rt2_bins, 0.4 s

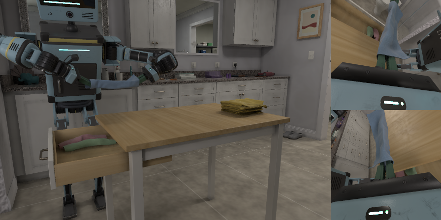R 507 25 949, -21 84 -49, 92 0 -39, 4. L 511 247 947, -22 -85 -49, -91 0 41, 6. Base. Camera 1630 -150 1017, -87 45 -18, 46 89 -1

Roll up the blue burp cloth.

0 129 133 125 129 142 128 248 129 133 125 128 141 128 243 128 128 128
